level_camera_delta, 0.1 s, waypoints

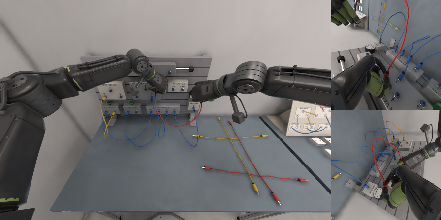R 159 284 408, 24 70 68, -97 17 17, 3, tips 18 34 106, 19 58 108, 7 45 64, -10 43 56, -22 42 51. L -50 303 517, -24 72 66, -94 -35 3, 2, tips 19 -34 106, 20 -57 107, 7 -45 62, -10 -43 56, -22 -42 51. Base. Head 0 40. Camera 1450, 0 64 76, 100 0 0

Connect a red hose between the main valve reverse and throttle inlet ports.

R500501501500500500497t500504498i501495497m500499500r501499501l500500500 L499500506501500500498t500482490i502517489m500500500r500501501l500501501 B500500500
